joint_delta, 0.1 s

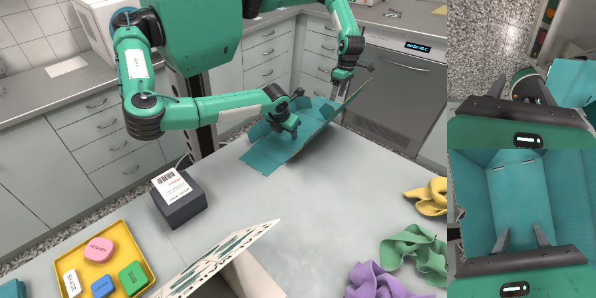R joints 79 20 -99 100 -93 56 -22, 504 77 18, -7 42 -91, 98 18 0, 50. L joints 65 81 -86 116 -96 67 -136, 446 422 -1, 3 -15 -99, 17 -97 15, 66. Torso joints 652. Camera 997 -459 625, -64 35 -68, 55 83 -10

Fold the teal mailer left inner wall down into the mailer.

R493496493493495497499501 L492493497497491492506500
